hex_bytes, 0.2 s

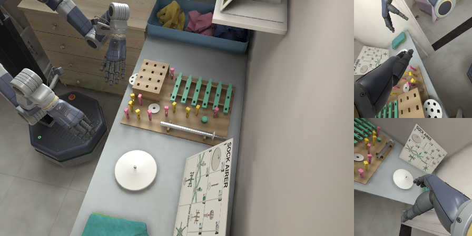R -331 871 480, 0 100 0, 91 0 -41, 96, tips 15 -12 123, 21 106 124, 4 106 125, -13 107 122, -28 104 102. L -240 916 799, 1 100 -2, 15 2 99, 31, tips 55 -104 75, 26 -143 97, 4 -155 100, -17 -145 97, -39 -121 88. Base. Camera 1893, 3 86 51, 100 -3 0

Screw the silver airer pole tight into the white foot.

8008008008008008000008008008008008008008008008008008008008008008007E07B47BE7C08278E5AFD800800800800800800800800800800800800800800800800800800
